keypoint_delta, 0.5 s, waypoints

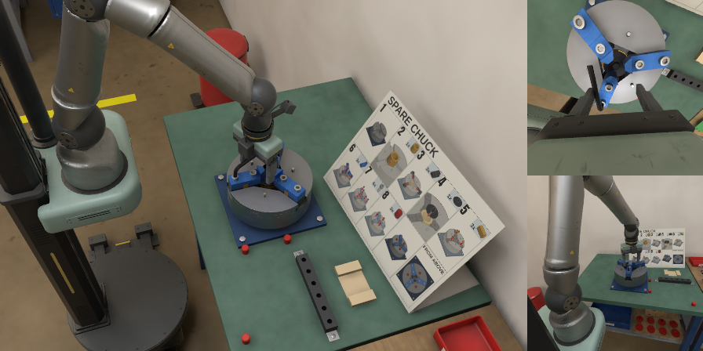R -1 979 816, 0 100 0, 70 0 -72, 76. Base. Camera 1140, 1 78 63, 100 -1 0

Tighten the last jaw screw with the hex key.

R456501501526499473475499527 B500500500
